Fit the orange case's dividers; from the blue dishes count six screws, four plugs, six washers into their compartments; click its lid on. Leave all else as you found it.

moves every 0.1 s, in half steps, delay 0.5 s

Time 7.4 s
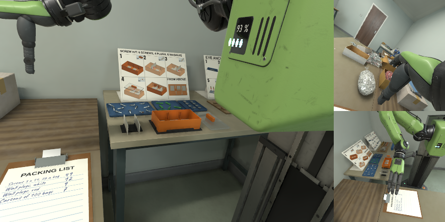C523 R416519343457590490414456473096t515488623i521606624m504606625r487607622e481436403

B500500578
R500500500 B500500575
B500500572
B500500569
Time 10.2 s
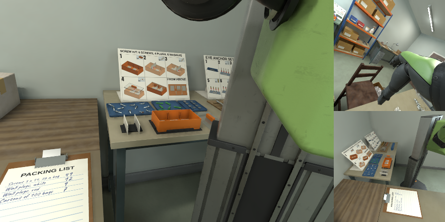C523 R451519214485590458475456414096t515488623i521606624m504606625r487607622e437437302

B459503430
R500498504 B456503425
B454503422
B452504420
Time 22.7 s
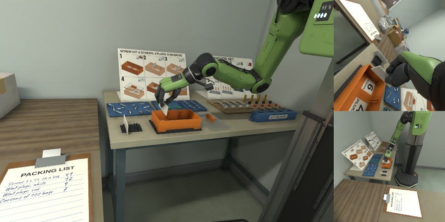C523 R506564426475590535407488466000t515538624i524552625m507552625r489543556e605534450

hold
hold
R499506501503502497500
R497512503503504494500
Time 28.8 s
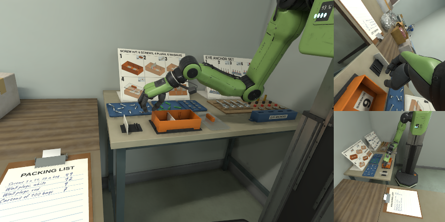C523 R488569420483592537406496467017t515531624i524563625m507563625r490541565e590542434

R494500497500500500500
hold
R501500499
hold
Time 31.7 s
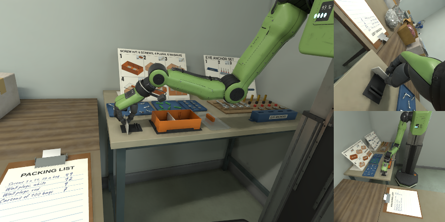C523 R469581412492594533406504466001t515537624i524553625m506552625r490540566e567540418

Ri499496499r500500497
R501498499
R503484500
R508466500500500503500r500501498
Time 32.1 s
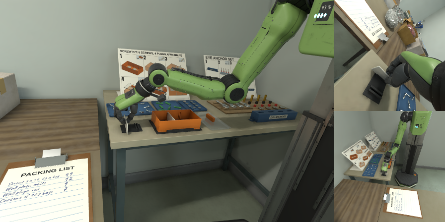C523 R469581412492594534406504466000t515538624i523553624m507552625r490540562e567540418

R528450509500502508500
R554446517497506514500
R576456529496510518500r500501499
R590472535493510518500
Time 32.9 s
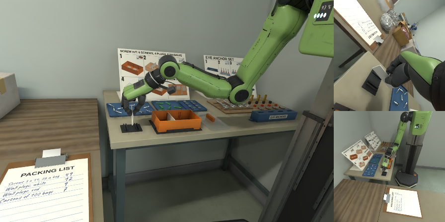C523 R477570414485593533405496468000t515538624i523553625m506551625r490541557e573542422

R593494535497494500500
R595496533500490494500
R589500530503488489500
R579502526507486484500
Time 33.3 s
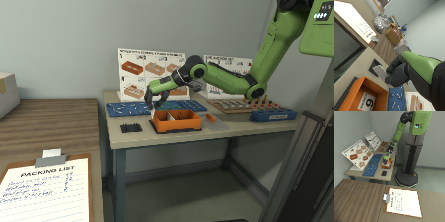C523 R497566422476593529405484474000t515538624i523553625m506551625r490543556e595540438

R561502519509488486500
R542502512506492489500
R524502507503496494500
hold
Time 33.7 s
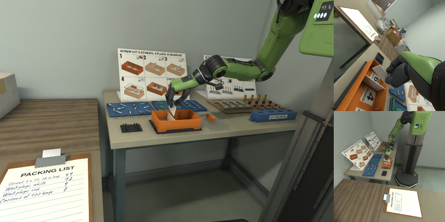C523 R516565429476593526406484470000t515538623i523553625m506551625r490543556e611525461

hold
R500500500500500500500
hold
hold
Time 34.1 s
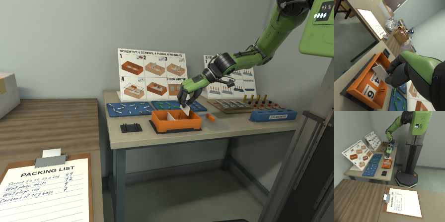C523 R528565433482594529408494462000t515538623i523553625m506551625r490543556e613508476

R501504501503496500500
R503510506503490500500
R503512506503488500500
R501512504503490500500
R501512501
R501510501
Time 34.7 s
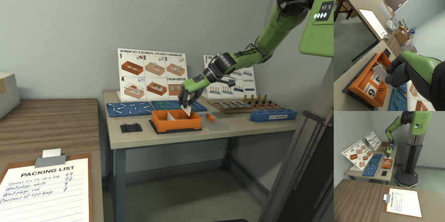C523 R528566433482594529408494461000t515538623i523553625m506551625r490543556e613506477

R501506499t499510497
R500504497
R501502496
R501500496500498500500
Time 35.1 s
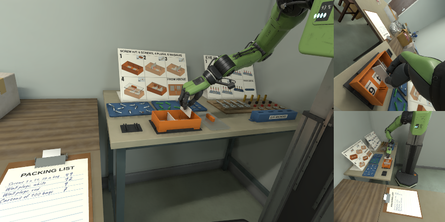C523 R528568434480593530411495455000t515538623i523553625m506551625r490543556e613504478

R501502496
R501506499500500500500
R500506500
hold
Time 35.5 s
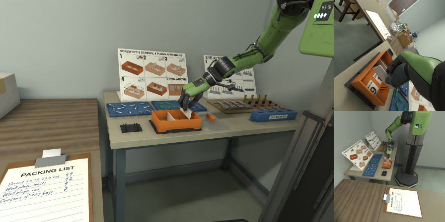C523 R529569434480593530411495455000t514538624i523553625m506551625r490543556e614506477

hold
hold
hold
R500500497
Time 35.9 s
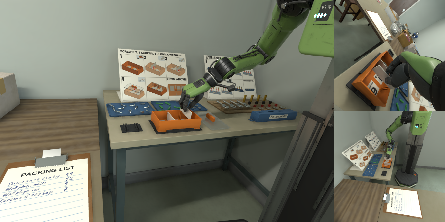C523 R529570433479593530411495454000t514538624i523553625m506551625r490543556e616507476

R501500496
R501500496
R501500496
hold
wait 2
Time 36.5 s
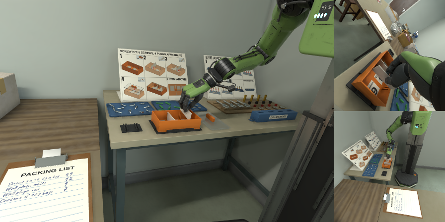C523 R529570433479593530411495454000t514538624i523553625m506551625r490543556e616508475

hold
R500500500
hold
hold
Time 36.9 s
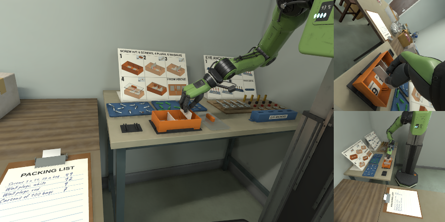C523 R529570433479593530411495454000t514538624i523553625m505551625r490543556e617509474

hold
R500502503490500501500
R500504506482500498500
R500506506484498498500
R501504501
R501502499
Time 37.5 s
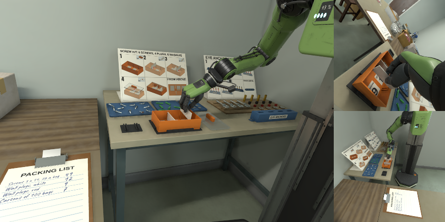C523 R529570433479593530411495454000t514538624i523553625m505551625r490543556e617509474

hold
hold
R499504499
R500510500
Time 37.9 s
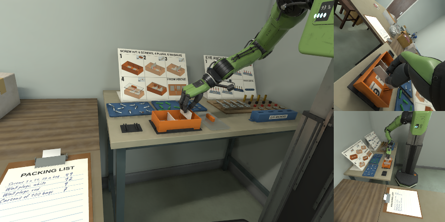C523 R529571433479596521412491454000t514538624i523553625m505551625r490543556e613502480

R501514499501500501500
R501516499501500501500
R501518499
R501520499499500501500
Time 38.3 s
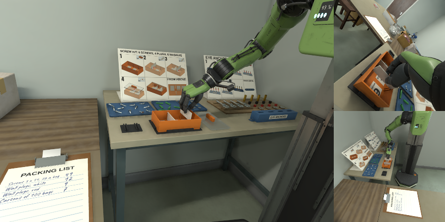C523 R529571433479596521412491454000t514538624i523553625m505551625r490543556e613502480

R501522499
R503520500501500501500
R501514499
R501510499500500500500
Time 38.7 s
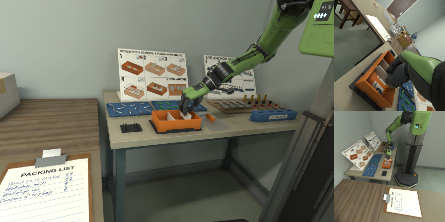C523 R529574433478595521412490454000t514538624i523553625m505551625r490543556e616506477

R503508500
hold
R501502499500500500500
hold
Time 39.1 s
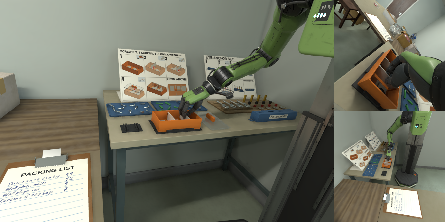C523 R529579433477595521412489454000t514538624i523553625m505551625r490543556e620511472

hold
hold
R501498499t500505498i500498499m500496498
R501496499t500501500i500500501m500499500
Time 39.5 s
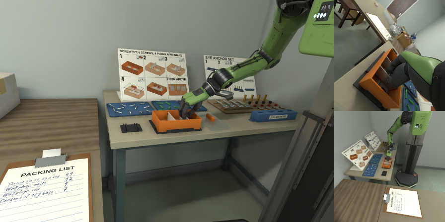C523 R529580433477595521412488454000t514539624i523553625m506551625r490543556e620511471

Rt500498500i500502500m500502500
R500494500t500497500i500503500m500503500
R500482500501498499500t500496500i500504499m500504499
R500468500503498497500t500493500i500507500m500510500r500499502
R500458500504500496500t501496500i500506500m500509500r500498506
R501456499503502494500t501497500i500505500r500498508
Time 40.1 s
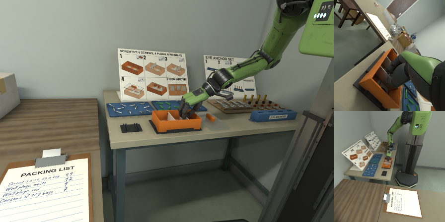C523 R529580433477595521412488455000t514538624i523554625m506552626r490543556e620511471

R501470499r500498506
R501490499501500499500t501499501m501500500r500499504
Rr500500503
Rr500500502
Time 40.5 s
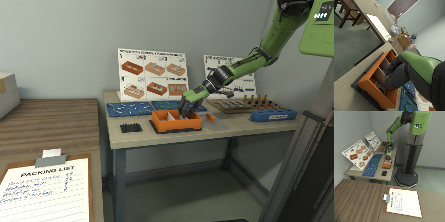C523 R529575433478595522412490454012t514532624i523560625m506559625r490542557e616506476

hold
Rt500496501i500506502m499497497
Rt499483502i498520503m498486485
Rt500468501i498534501m499479467
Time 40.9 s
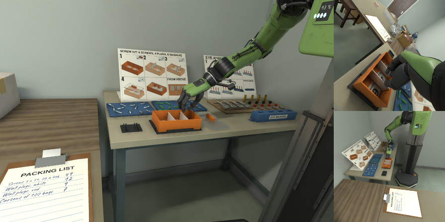C523 R529570433480595523411493454017t514531624i523563625m506563626r490540564e613502480

Rt500463498i494535498m500486460
Rt501473496i494524496m501496467
Ri494511497m501501481
Rm501500492
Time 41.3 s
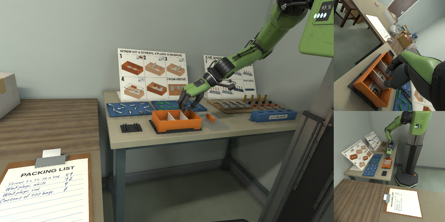C523 R529570433480595524412493454023t515526626i523570627m505558621r490540566e613502479

Rm500499496
Rt500499500
R496498501t500509501i500496501m500500499
R480490508503504503500t500516501i500488501
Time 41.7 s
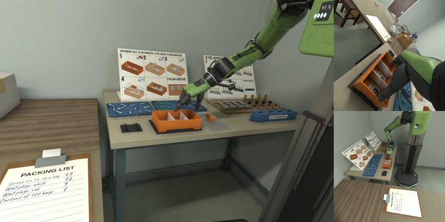C523 R530570433480595524412493454068t515491624i517604625m506544580r490540566e613502479

R460484517503512506500t500515499i500488501
R436490529499524510500t500511494i500492499
R416502538493536513500t500511487i500491490
R408508540489542514500t501511484i500489484
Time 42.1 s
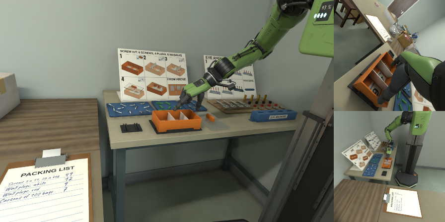C523 R529570433480595524412492454069t515489623i515603625m506543574r490540566e613502480

R404510539487544513500t501510488i501489484
R401512539484546510500t501513493i501491490
R401514539484548507500i502490497
R401514542483548503500t501512499i501490499
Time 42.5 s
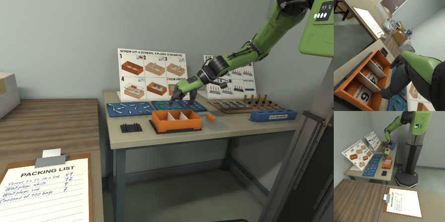C523 R517568439478594526406486469042t515508619i515588624m506544574r490540566e609508477

R402514543482548501500t501507500i501489500
R404516545480548500500i500495500
R404518545480546497500t500502500i500495500
R405518543480544494500t499494500i500498499
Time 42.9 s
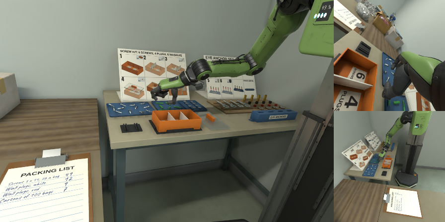C523 R501571446479595523402479499024t517521607i516576608m506544574r490540566e603520468

R405520540479542493500t500497499i501495498m500500498r500500499
R413522538479538493500t500501500i500499500m500500501r500500501
R428522532483530494500t500503499i500498499m500500499r500500499
R455520522489518497500t500502500i500501501m500500501r500500501
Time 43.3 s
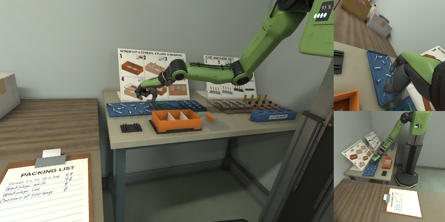C523 R481575454486598516408481535009t518530606i517565608m506544574r490540566e585530455

R479516513493510499500t500501500i500499500
R494510506t501503499i501497499m500500499r500500498
Rt500501500i500501500m500500501r499500500
Rr500500501
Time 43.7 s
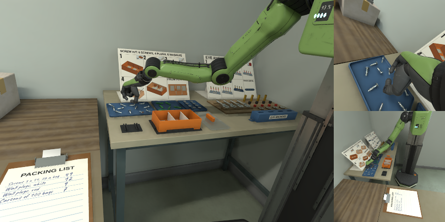C523 R461581462495600502423495563008t517529606i518562607m506543574r490540566e556528442

Rr500500501
Rt500500501
hold
hold
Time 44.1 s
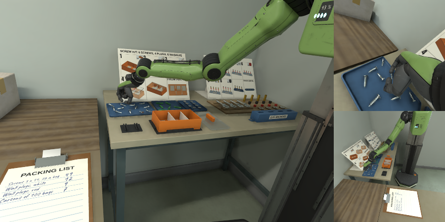C523 R458583463496600499426497567006t518531606i518561607m506543573r490540565e551525440

R493510493493506504500
R485520484486514508500
R486526483484516510500
R490526487487512507500
R497524491491508506500
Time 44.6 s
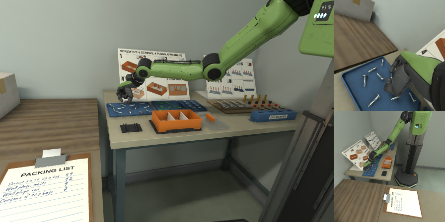C523 R458583463496600499426497567007t517531607i518563607m506543574r490540566e551526440

R501518496494506503500
R503510500
hold
hold
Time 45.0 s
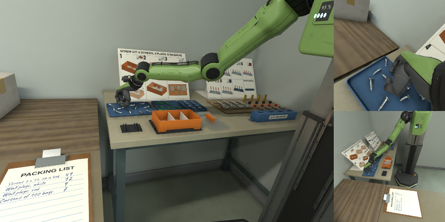C523 R455588460490599490432500574007t517531607i518563607m506543574r490540566e549525437

Rt500504500i500496500
R500500500t500505500
Ri500495500
Ri501495500
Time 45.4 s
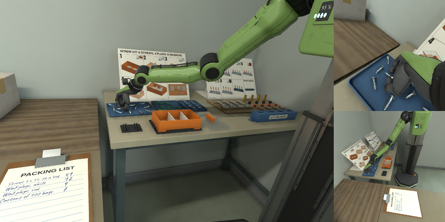C523 R455591459488599488434501575007t517531606i518563607m506543574r490540566e548525436

Ri501495500
R500502500t500501500i501495500
Rt500502500i500495500
R500504500t500498500i500499500
Rt500501498i500498498m500500499r500500499
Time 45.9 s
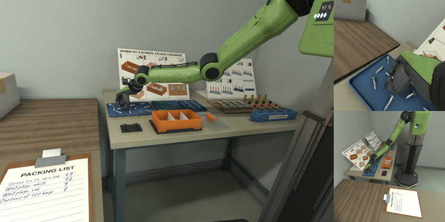C523 R455591459488599488434501575000t518536606i518559608m506543574r490540566e548525436

R501504499500500500500t501502498m500500497r500500497
Rt501504499i501497499
Rm500500497r500500497
Rt500503499m500500497r500500497
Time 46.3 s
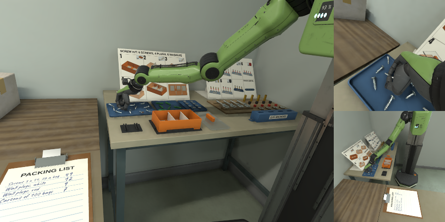C523 R455591459488599488434501575000t517536607i519554608m506543574r490540566e548525436

R500502500i500497499m500500497
Rm500500497r500501498
R500498500
R503482497501500499500
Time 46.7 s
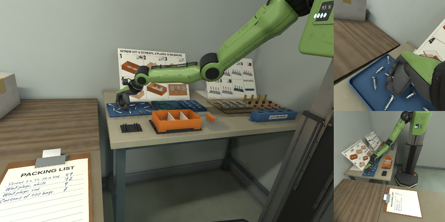C523 R455591459488599488434501575000t518537605i519554607m506543572r490540563e548525436

R511464492504498499500
R533452476507492499500t501504499i501497499m500501499r500501499
R561450459509488497500t501505498i501496498m500501498r500501498
R582456447509486497500i501495497m500501497
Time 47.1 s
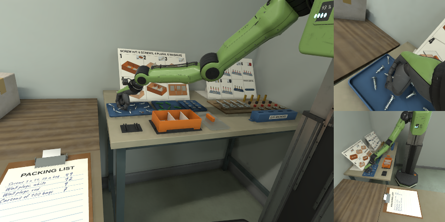C523 R455591459488599488434501575000t518537606i519553607m507543568r490541560e548525436

R589466443507484496500t501506498i501494497r500501498
R591474438504484496500m500500498r500501498
R591478436500486497500m500500498
R592482434497488497500i500494496
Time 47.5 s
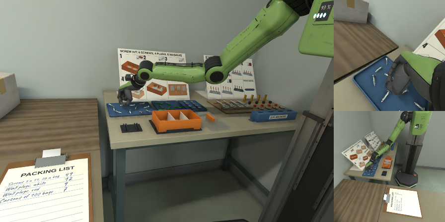C523 R460583456489599492432499573000t518537606i519553608m507544567r490542560e554528439

R592486434496488496500
R594492433493490493500
R592502434492492491500
R582522441489494489500
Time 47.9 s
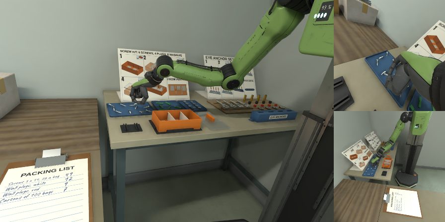C523 R481575443492600495423497564000t518538606i520553608m507545564r490543557e576535445

R568542452489498489500
R540550472490500490500t500505498i501495497r500500499
R513544487t500503499i501497498
R500526494497498497500t500502499m500500502r500499501
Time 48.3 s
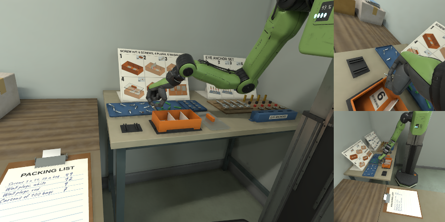C523 R498573432495600492419501559000t518538606i519553608m507545563r490543556e588537445

R500510497r500499502
R500500500500500500500m500500503r500499503
R500500500
Rt500502499i500498498
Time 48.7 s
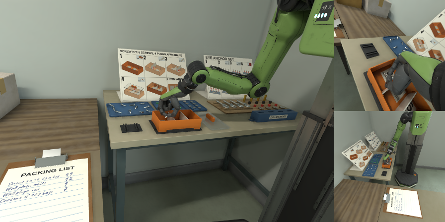C523 R510582424502599485419511558000t518538606i519553608m507545563r490543556e599539440

R499498499t500501500i500499500m500500499r500500499
Rt500499500i500501500
R499496501t500497500i500502500
R499494501t500496500i500504500
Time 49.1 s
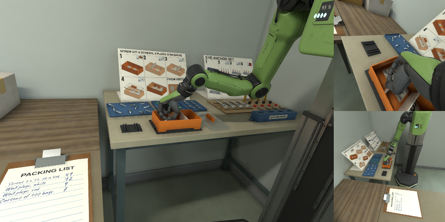C523 R510583424503599485419511557000t518538606i519553608m507545566r490542558e600540440

R499480501501500501500t500494500i499507500m500500501r500500501
R497464506503500503500i499508500m500499505r500499504
R486460534511500503500m500499507r500499505
R473466563518502504500m500500506r500499506
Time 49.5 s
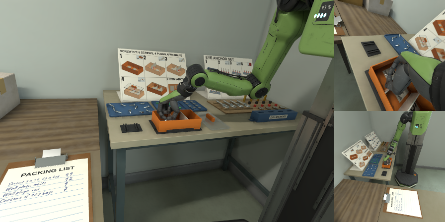C523 R510583424503599485419511557000t518537607i519553608m507545565r490542558e599540440

R461480583521506502500m500500504
R457496593518510499500m500500503r500499503
R456506597517514497500
R460512599514516497500r500500501
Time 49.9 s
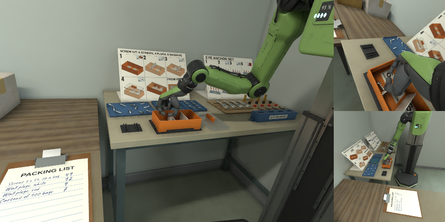C523 R509576427501599489419507558006t518531607i518562608m507543569r490541561e597538443

R460516599513518499500
R461520597510518499500
R465520590507518499500
R471516579506516500500
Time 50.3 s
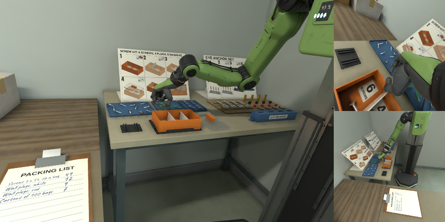C523 R501575443501600501422500562007t518531607i518563608m507543573r490540565e591534450

R480510559504512501500
R487508538
R496504518
R499500507500502500500
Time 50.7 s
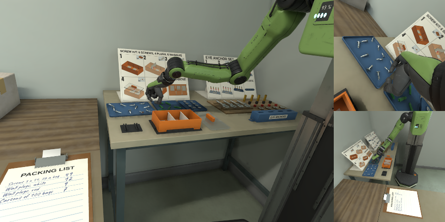C523 R493579463503600508430496572007t518531607i518563608m507543574r490540566e583530455

R501498501
R500498500500500500500
hold
hold
